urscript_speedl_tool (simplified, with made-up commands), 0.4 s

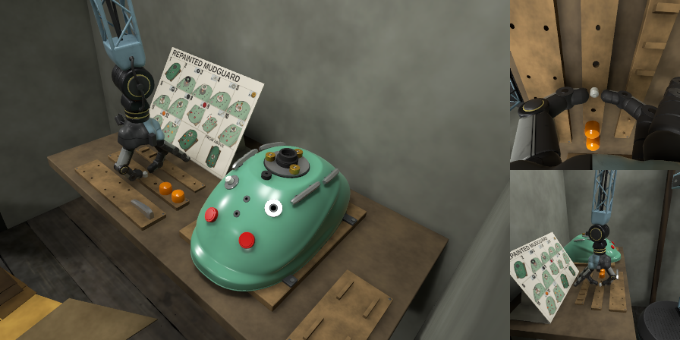R -272 606 826, 0 100 0, 66 0 75, 19, tips 0 -22 158, 30 124 157, 0 20 160, -30 125 157. Base. Camera 626, 4 57 82, 100 -7 0

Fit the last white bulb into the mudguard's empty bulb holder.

speedl(in_tool([0.000, 0.000, 0.000, 0.00, 0.00, 0.00]), a=5)
rq_move(243)
set_thumb([0.000, 0.008, 0.000])
set_index([0.000, 0.000, 0.000])
set_middle([0.000, -0.018, 0.000])
set_ring([0.000, 0.000, 0.000])
set_base([0.000, 0.000, 0.000])
